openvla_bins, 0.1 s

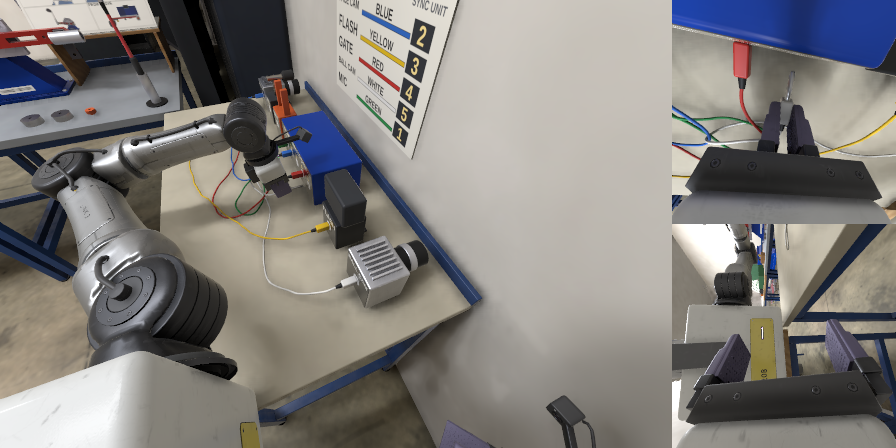R 140 268 286, -84 -28 46, 31 46 84, 94. L -132 -88 594, 19 54 82, 39 72 -57, 13. Base. Head 69 52. Camera 1271, 0 -62 -78

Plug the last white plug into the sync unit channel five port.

128 128 128 128 128 128 255 129 128 128 128 129 128 0 128 128 128 128 128
